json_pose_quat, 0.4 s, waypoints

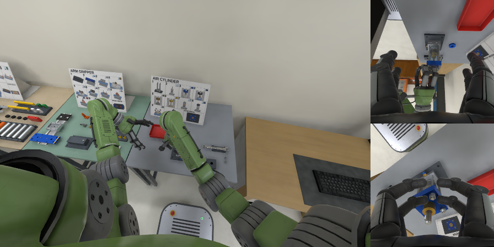R 420 115 151, 0 0 -100, 50 86 0, 15, tips 18 -16 131, 18 15 130, -18 16 130, -18 -16 131. L 449 281 201, 0 -64 -76, 100 0 0, 126, tips 18 74 147, 18 -74 147, -18 -74 147, -18 74 147. Base. Camera 106 12 835, 58 8 -81, 14 -99 0
{"right": {"position": [0.420, 0.115, 0.151], "rotation": [0.001, -0.260, -0.965, 0.000], "gripper": 0.015, "thumb": [0.018, -0.016, 0.131], "index": [0.018, 0.015, 0.130], "middle": [-0.018, 0.016, 0.130], "ring": [-0.018, -0.016, 0.131]}, "left": {"position": [0.449, 0.281, 0.201], "rotation": [0.242, 0.665, 0.663, -0.244], "gripper": 0.126, "thumb": [0.018, 0.074, 0.147], "index": [0.018, -0.074, 0.147], "middle": [-0.018, -0.074, 0.147], "ring": [-0.018, 0.074, 0.147]}, "base": [0.000, 0.000, 0.000]}

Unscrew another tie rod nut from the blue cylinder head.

{"right": {"position": [0.429, 0.123, 0.151], "rotation": [-0.001, -0.584, -0.812, 0.001], "index": [0.018, 0.015, 0.131], "ring": [-0.018, -0.016, 0.130]}}
